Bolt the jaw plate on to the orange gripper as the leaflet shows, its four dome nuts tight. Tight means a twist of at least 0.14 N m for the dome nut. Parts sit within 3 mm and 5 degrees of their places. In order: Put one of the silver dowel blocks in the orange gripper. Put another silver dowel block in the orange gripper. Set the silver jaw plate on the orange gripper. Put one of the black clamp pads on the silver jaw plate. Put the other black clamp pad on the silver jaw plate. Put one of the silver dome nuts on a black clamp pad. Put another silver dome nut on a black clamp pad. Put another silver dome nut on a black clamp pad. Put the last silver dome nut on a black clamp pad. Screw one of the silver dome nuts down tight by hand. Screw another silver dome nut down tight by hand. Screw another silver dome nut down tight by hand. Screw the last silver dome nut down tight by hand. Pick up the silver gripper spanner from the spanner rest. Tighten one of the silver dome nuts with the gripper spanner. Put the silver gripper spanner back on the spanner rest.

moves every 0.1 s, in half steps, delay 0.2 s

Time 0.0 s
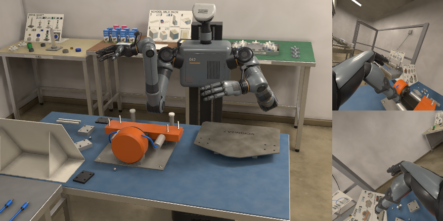C524 R423636724431526433431500572096t517487622i529606624m506607625r482607621e482713744 L544659648414542527545540580096t517513622i529394624m506393625r482393621e629702719

hold
R500494500 L500494500
R500482500e500482500 L500480500e500482500
R500464500e500464500 L500464500e500464500
R501452503e499452497 L501450503e500454500
R501448503e498450492 L501448503e499454497
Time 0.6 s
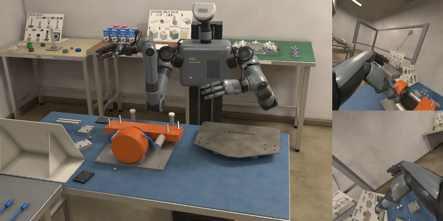C524 R423633723431526433431500572096t517487622i529606624m506607625r482607621e482711743 L544656648414542527545539580096t517513622i529394624m506393625r482393621e629701719

R500452500e499452495 L500452500e499456497
R500458500e500458500 L498458499e500458500
R500464500e501464505 L500464500e501460503
R500476500e503476514 L500476500e501470505
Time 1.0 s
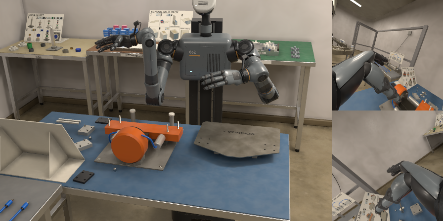C524 R423622724431526433431500572096t517487622i529606624m506607625r482607621e481701742 L544645648414542527545539580096t517513622i529394624m506393625r482393621e629691719

hold
L500500500
L500502500
hold
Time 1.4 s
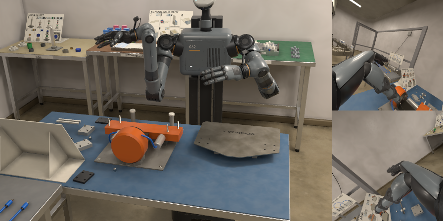C524 R423618724431526433431501572096t517487622i529606624m506607625r482607621e482695744 L544641648414542527545540580096t517513622i529394623m506393625r482393621e629684719

hold
B500500499
B500500494
B500500487
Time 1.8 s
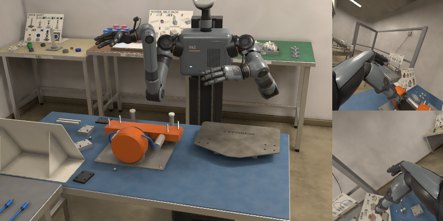C524 R423618724431526433431500572096t517487622i529606624m506607625r482607621e482696744 L544641648414542527545540580096t517513622i529394623m506393625r482393621e629685720

B500500478
R496502502 B500500471
L496500502 B500500464
R498500503 B500500458
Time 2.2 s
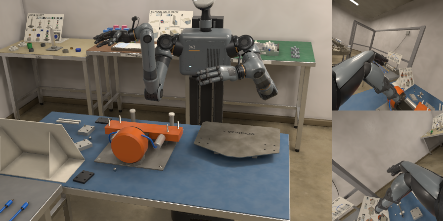C524 R420618729428526436434500575096t517487622i529606624m506607625r482607621e480695746 L538641649415542531548540578096t517513622i529394623m506393625r482393621e626685717

L497498501 B500500452
B500500446
B500500441
B500500436
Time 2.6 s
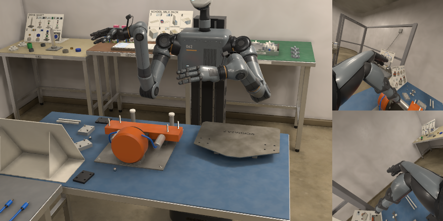C524 R411618748420526446444500583096t517487622i529606624m506607625r482607621e474696756 L518641653420542542558540571096t517513622i529394623m506393625r482393621e615685709

L499500502 B500500431
R501500503 L499500502 B500500427
B500500423
B500500420
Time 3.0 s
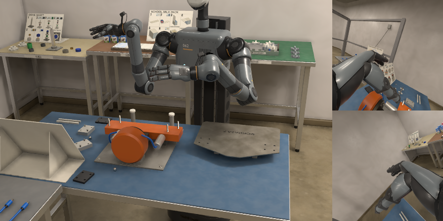C524 R403618777411526462461500592096t517487622i529606624m506607625r482607621e466696772 L489641663429542557571540559096t517513622i529394623m506393625r482393621e597684700

L499498502 B500500417
B500500415
R501498503 B500500414
R501498503 B500500413
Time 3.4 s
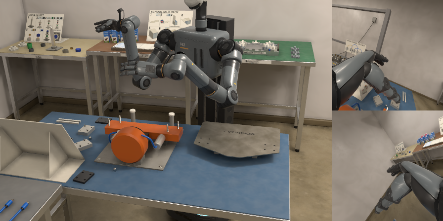C524 R402618814405526484484500599096t517487622i529606624m506607625r482607621e462696794 L458641683445542572583539540096t517513622i529394623m506393625r482393621e572684693

B500500413
B500500413
B500500416
B500500418
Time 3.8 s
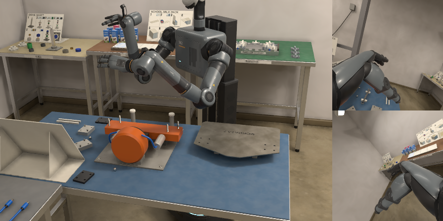C524 R409618853404526509509500600096t517487622i529606624m506607625r482607621e462695818 L430641712465542584590539518096t517513622i529394623m506393625r482393621e543684693

B500500421
B500500424
B500500427
R500500500 B500500433
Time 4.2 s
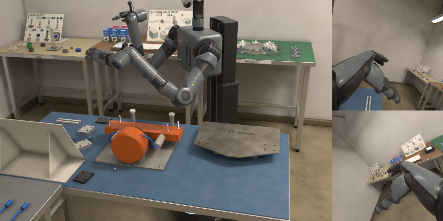C524 R426618887409526532533500594096t517487622i529606623m506607625r482607621e469695840 L412641745486542590592539496096t517513622i529394623m506393625r482393621e517684699

L501500498 B500500437
B500500443
B500500449
R499500497 B500500454
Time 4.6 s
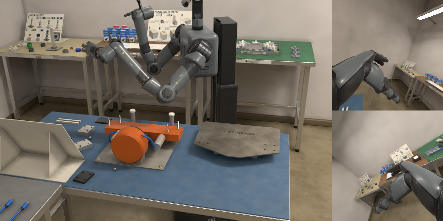C524 R445618911417526549551500586096t517487622i529606623m506607625r482607621e478696857 L404641774504542591589539478096t517513622i529394623m506393625r482393621e497684709

L501500498 B500500461
B500500468
L502500497 B500500476
R499498497 B500500483
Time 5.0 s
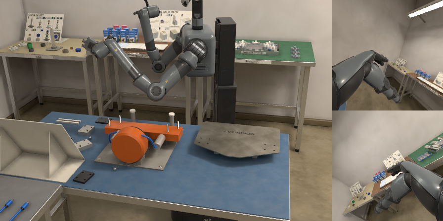C524 R460618925424526560562500579096t517487622i529606623m506607625r482607621e487696868 L401641794515542589586539467096t517513622i529394623m506393625r482393621e484684719

L500498496 B500500490
B502500496
B512500500
R498500499 B527500501
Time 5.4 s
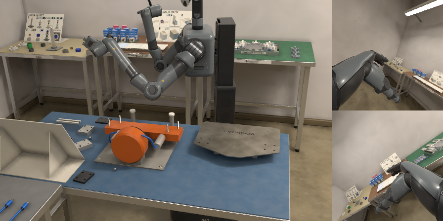C524 R465618929427526563565500576096t517487622i529606623m506607625r482607621e490696871 L401641801519542589584540463096t517513622i529394623m506393625r482393621e480685723

B540500501
B546500500
B545500500
B536500500
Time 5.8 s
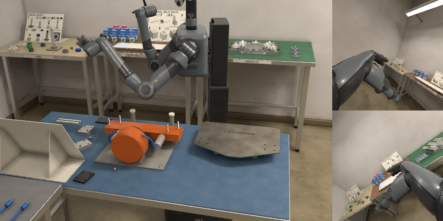C524 R453618929427525563565501576096t517487622i529606623m506607625r482607621e480695872 L389641801519542589584540463096t517513622i529394623m506393625r482393621e470684723

B519500500
B506500502
B500500508
B499500516
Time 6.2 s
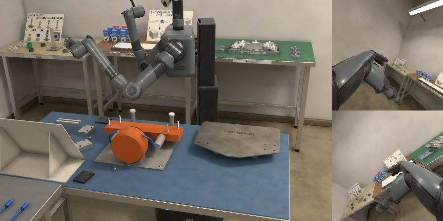C524 R438619930427526563565500576096t517487622i529606623m506607625r482607621e466696873 L374642802520542589584539463096t517513622i529394623m506393625r482393621e455684724

B499500525
R489502495 L491506495 B500500533
B500500540
B500500547
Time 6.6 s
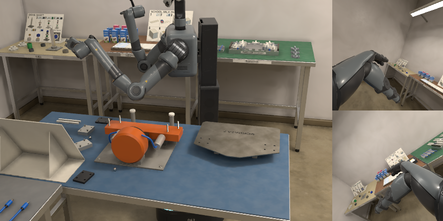C524 R434618925423526559561500579096t517487622i529606623m506607625r482607621e463695870 L377641794515542589586539467096t517513622i529394623m506393625r482393621e458684721

B500500553
B500500559
B500500564
L499502497 B500500569
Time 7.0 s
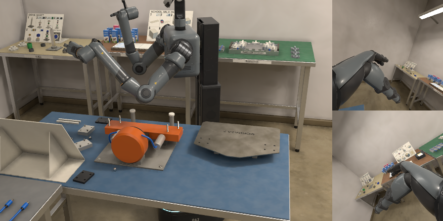C524 R417618909416526547549501587096t517487622i529606623m506607625r482607621e455695860 L380641771502542591590540480096t517513622i529394623m506393625r482393621e470684712

R499500497 B500500574
B500500579
L503498499 B500500582
B500500583
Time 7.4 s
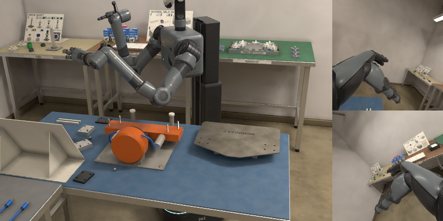C524 R398618883408526529530500595096t517487622i529606623m506607625r482607621e445696844 L390641740483542589592539499096t517513622i529394623m506393625r482393621e490685701

B500500584
B500500585
B500500586
B500500586
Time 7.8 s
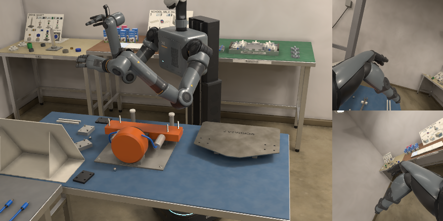C524 R382618848404526506506500600096t517487622i529606623m506607625r482607621e438696821 L410641707462542582589539521096t517513622i529394623m506393625r482393621e516685694

B500500584
B500500581
B500500578
B500500574
